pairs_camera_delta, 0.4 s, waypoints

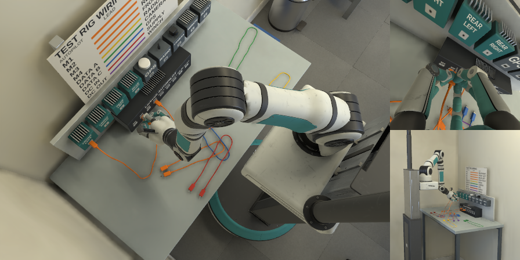R -174 -33 1171, -59 -35 72, 78 -47 42, 8, tips 0 -12 140, 5 -2 136, 7 8 139, -3 14 141, -12 -11 141. Base. Camera 2126, 2 -29 -96

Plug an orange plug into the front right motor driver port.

position x=-77 y=+44 z=-41 rotation rx=+1.3 ry=-1.9 rz=-3.2 grip=-8 thumb thumb_x=+0 thumb_y=+10 thumb_z=-7 index index_x=-12 index_y=+5 index_z=-9 middle middle_x=-12 middle_y=-14 middle_z=-13 ring ring_x=+8 ring_y=-21 ring_z=-16 little little_x=+20 little_y=+14 little_z=-17
